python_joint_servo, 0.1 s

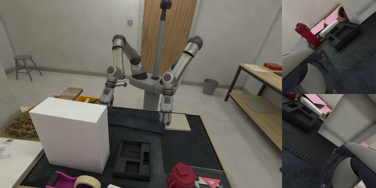R joints -14 52 92 -82 22 74, 678 -80 86, -1 -4 -100, 99 13 -2, 52, tips 16 17 137, 26 86 138, 5 86 138, -15 86 133. L joints 2 35 115 -111 29 111, 600 259 93, -2 5 -100, -96 -27 0, 53, tips 16 -17 137, 26 -86 138, 6 -86 138, -15 -86 134. Camera 1281 368 654, -81 -31 -50, -40 91 7
right.servo_j([-0.248, 0.904, 1.600, -1.433, 0.384, 1.292])
right.gripper.move(0.052)
right.move_thumb(0.016, 0.017, 0.137)
right.move_index(0.026, 0.086, 0.138)
right.move_middle(0.005, 0.086, 0.138)
right.move_ring(-0.015, 0.086, 0.133)
left.servo_j([0.028, 0.619, 2.015, -1.942, 0.506, 1.932])
left.gripper.move(0.053)
left.move_thumb(0.016, -0.017, 0.137)
left.move_index(0.026, -0.086, 0.138)
left.move_middle(0.006, -0.086, 0.138)
left.move_ring(-0.015, -0.086, 0.134)

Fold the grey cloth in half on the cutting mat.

right.servo_j([-0.300, 0.931, 1.533, -1.263, 0.488, 1.005])
right.move_middle(0.005, 0.086, 0.137)
left.servo_j([-0.030, 0.625, 1.976, -1.687, 0.593, 1.533])
left.move_thumb(0.017, -0.017, 0.137)
left.move_middle(0.005, -0.085, 0.138)
